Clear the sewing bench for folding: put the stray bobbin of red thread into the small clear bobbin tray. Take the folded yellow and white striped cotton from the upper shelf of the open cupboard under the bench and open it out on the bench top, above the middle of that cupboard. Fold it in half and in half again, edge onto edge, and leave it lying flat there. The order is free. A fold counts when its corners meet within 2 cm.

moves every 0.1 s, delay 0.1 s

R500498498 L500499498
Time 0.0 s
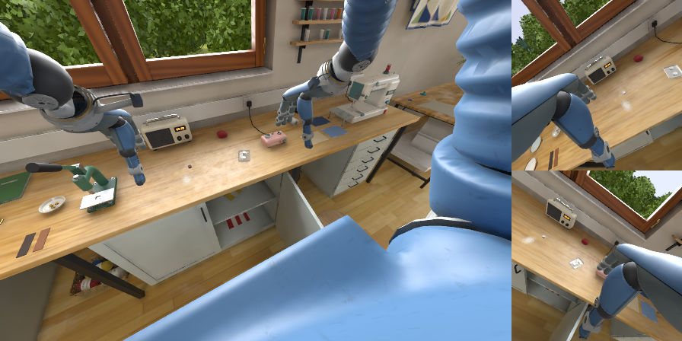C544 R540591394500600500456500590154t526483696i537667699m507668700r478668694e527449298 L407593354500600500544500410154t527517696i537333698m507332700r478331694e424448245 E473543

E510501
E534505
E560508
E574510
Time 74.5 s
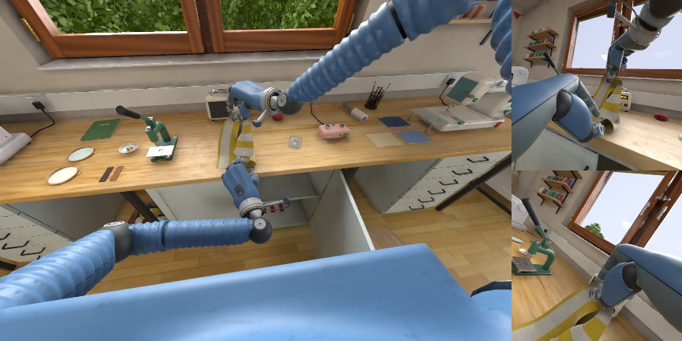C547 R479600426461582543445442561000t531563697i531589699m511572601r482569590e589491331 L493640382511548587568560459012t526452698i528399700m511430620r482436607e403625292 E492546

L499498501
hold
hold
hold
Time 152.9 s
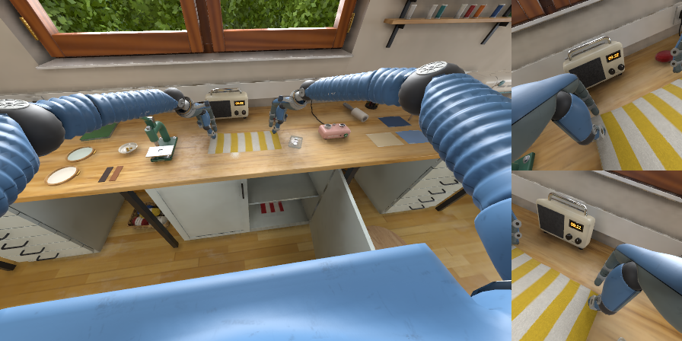C547 R530641466475597498479496598018t526544698i528606700m511570620r481565607e602541342 L444641455524597505503504400018t527456698i528394700m511430620r482435607e385550319 E492546

R499473507 L499475507
R499463503 L499463503
R498458499501501500500t500497500i499503500 L500458499t500505500i499495500
R494466492502505500500t500489500i498511500 L502464492503501504500t500513500i498487500
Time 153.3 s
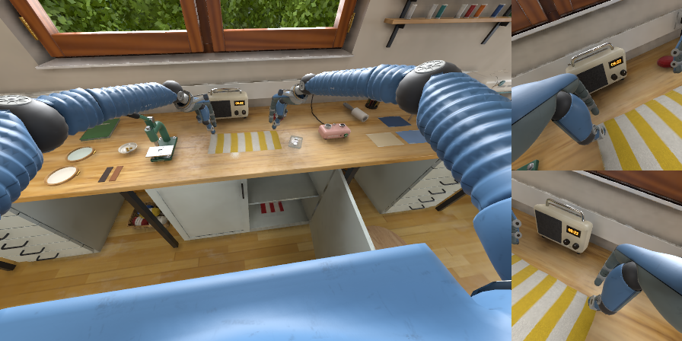C547 R530634469475597499479496598018t526544698i528606700m511570620r481565607e600540342 L444634458524597505503504400018t527456698i528394700m511430620r482435607e387549320 E492546

R490478486503509499500t500481500i498519500e490465498 L505473486505503507500t500514500i498486500
R486490480503512499500t501476500i500524500 L508482480507505510500t500510500
R483497476502514499500t500478499i500522499 L511486475509505511500
R483500475501515499500e452452498 L511489471510505511500i500499500e488476494
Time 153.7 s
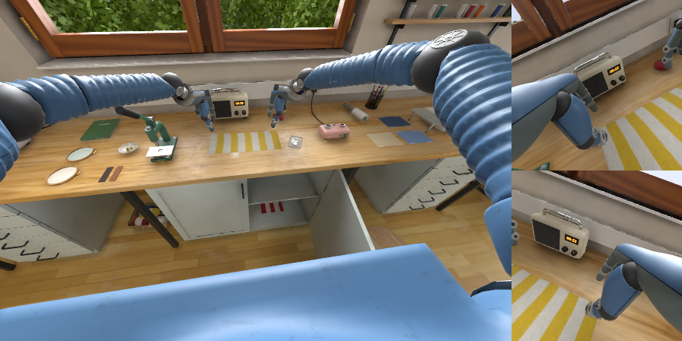C547 R527628466475597504489493599053t526521699i527630700m511570620r481565607e600528341 L445626455517598511500511401040t526471698i526379700m511430620r482435607e383540318 E492546

R483502474499516499500t500493500e443456498 L513491466511505510500e488479492
R482502476498517499500e441466498 L514493461511505509500e485487489
R480502477497517499500e446479498 L516494457512504508500e480498489
R477503477497518500500e451489499 L518495453513503507500e477508488
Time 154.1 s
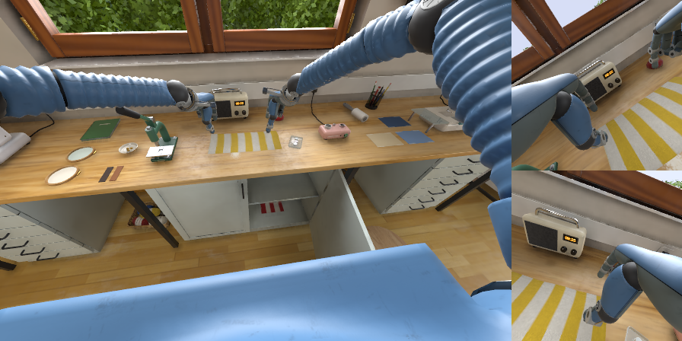C547 R521629459475597508506493600068t526510698i527639699m510570620r481565607e586509339 L448623446506597524493525403041t527472698i526379700m511430620r482435607e377532314 E492546

R472504475497519501500e453494499 L522495446515503506500e476518486
R468505473497521502500 L524496440516502505500e475524486
R463505471498523503500 L526496434518501503500e476531486
R458506469498524504500e464506498 L527498430519501502500e481536489
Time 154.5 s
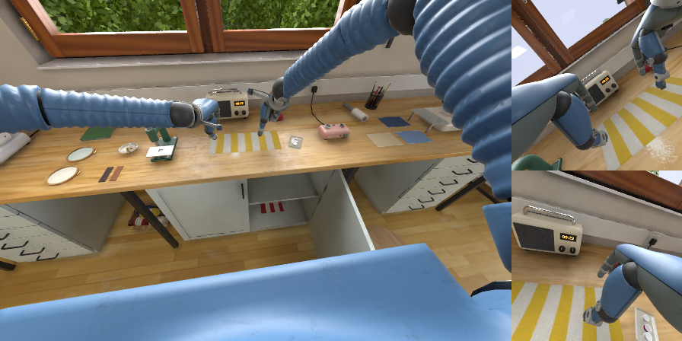C547 R513631453475596510527497596068t526510698i527639699m510570620r481565607e571502337 L454621430501591542489542410041t527472698i526379700m511430620r482435607e367535309 E492546

R453506467499524505500e447507496 L528501427518501500500e486540491
R450506467500524505500 L528505426518501499500e491542493
R454505470501521505500 L526509426517501498500e497546495
R461503475501517504500 L524514426516501497500e500547496
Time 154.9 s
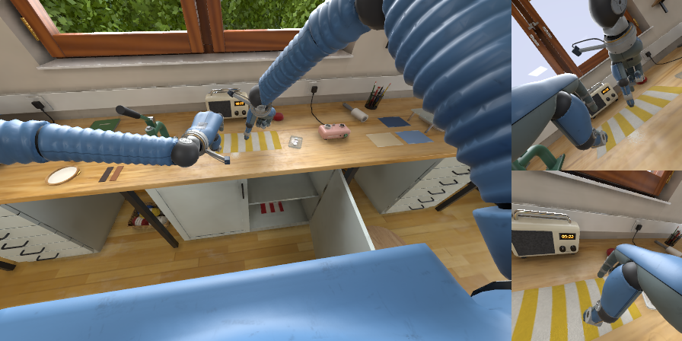C547 R499632444473595517552499586068t526510698i527639699m510570620r481565607e555499335 L463620408501579561489561421041t527472698i526379700m511430620r482435607e360547305 E492546

R475502483 L523517427515502496500e501548495
R487501490 L521522427514504496500e502551492
L518528428514505496500e501553489
L515533430514506497500e502555486
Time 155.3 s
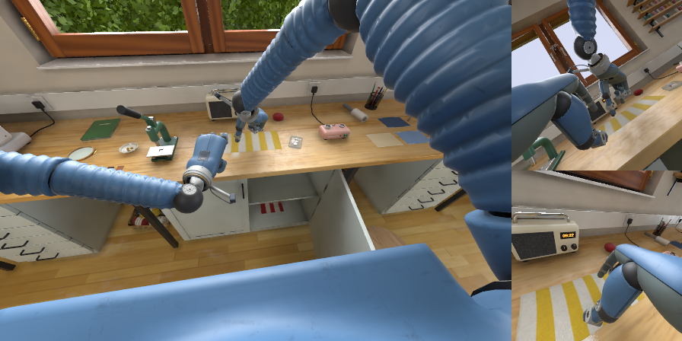C547 R491633440473594522562499579068t526510698i527639699m510570620r481565607e544500333 L470625386507566574490575434041t527472698i526379700m511430620r482435607e360562304 E492546

L510539432514507497500
L506544435515508497500
L500550437516509496500
L495553442516508496500
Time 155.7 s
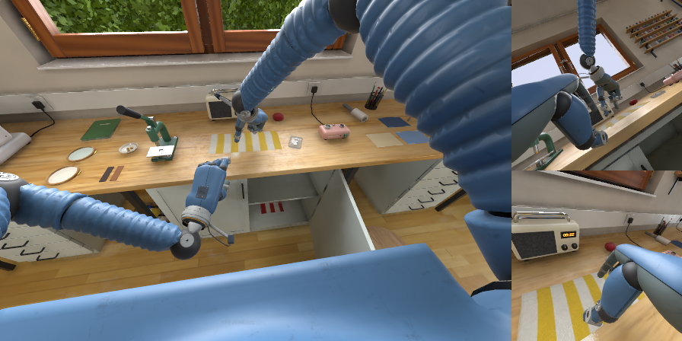C547 R490633440473594521561500579068t526510698i527639699m510570620r481565607e544500333 L473636365516552584490585449041t527472698i526379700m511430620r482435607e360579299 E492546

L492548452515506496500e506546479
L491540464513504497500e507539482
R501498499 L494526478
hold
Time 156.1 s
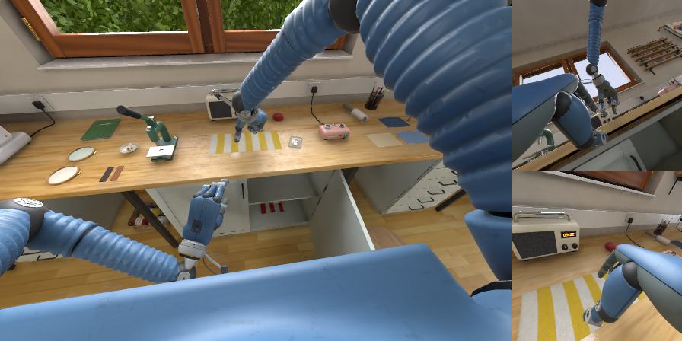C547 R490633440473594521561500579068t526510698i527639699m510570620r481565607e544500333 L471649351524535590492594466041t527472698i526379700m511430620r482435607e362595292 E492546

hold
L499503499
hold
hold
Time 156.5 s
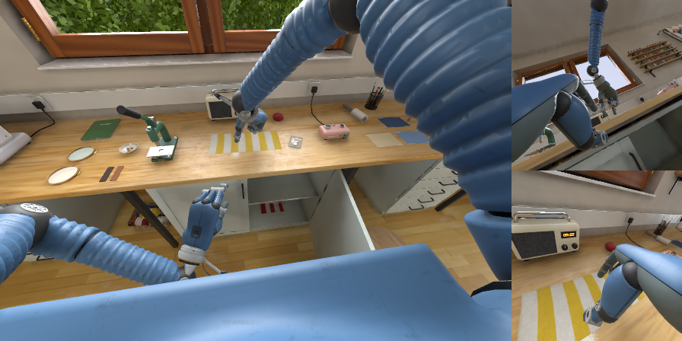C547 R490633440473594521561500579068t526510698i527639699m510570620r481565607e544500334 L470651350525534591492594467041t527472698i526379700m511430620r482435607e363598291 E492546

hold
hold
R502498499 L502498499501500500500
R503498499
L502499500
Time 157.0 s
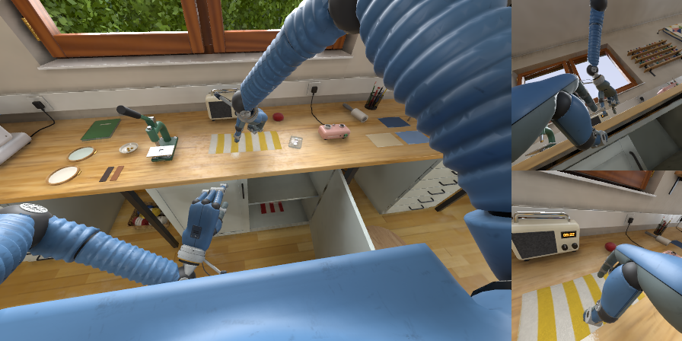C547 R490633440473594521561500579068t526510698i527639699m510570620r481565607e544500334 L470651350524534591491594467041t527472698i526379700m511430620r482435607e363598291 E492546

L502499500
hold
hold
hold
R501504501
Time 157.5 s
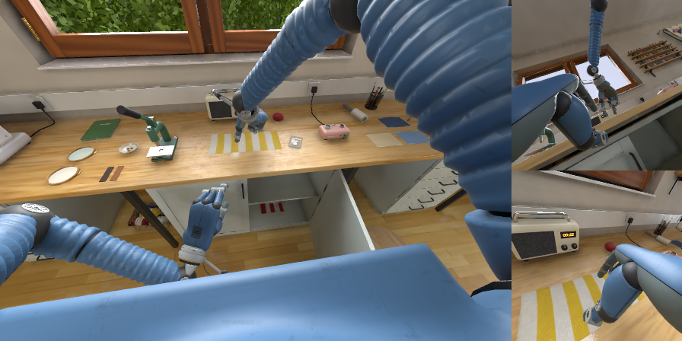C547 R491633440473594521561500579068t526510698i527639699m510570620r481565607e544500334 L470651350524534591492594467041t527472698i526379700m511430620r482435607e363598291 E492546

R501511503
R500520507
R500526508
R500524507
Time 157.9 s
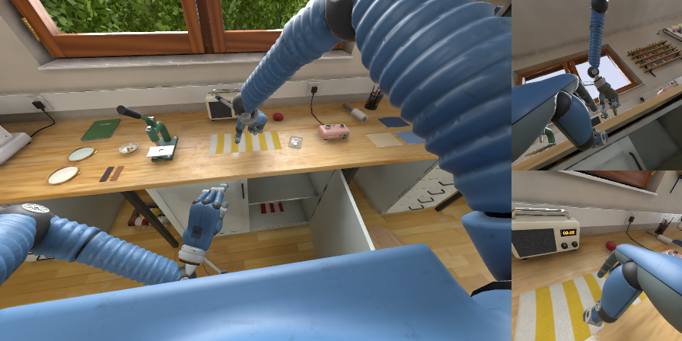C547 R490638442473594520561500579068t526510698i527639699m510570620r481565607e544503335 L470651350524534591492594467041t527472698i526379700m511430620r482435607e363598291 E492546

R501519503
R501513501
R502510498
R501506498501499500500
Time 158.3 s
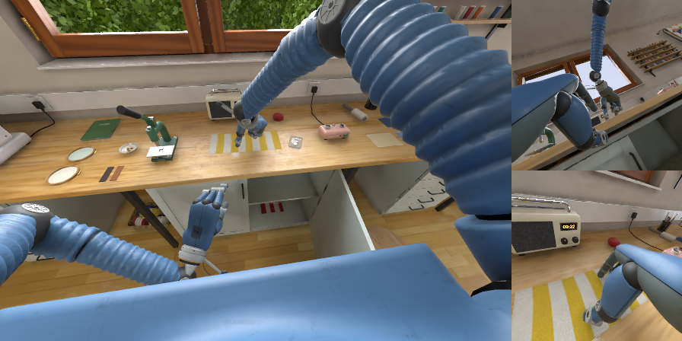C547 R490644443473594520561501579068t526510698i527639699m510570620r481565607e543509337 L470651350524534591492594467041t527472698i526379700m511430620r482435607e363598291 E492546

R501503498501497500500t500497500i500503501
R501502495500492500500
R502502493500486500500t500496500i500504500
R502502491500481500500t499495499i500504499
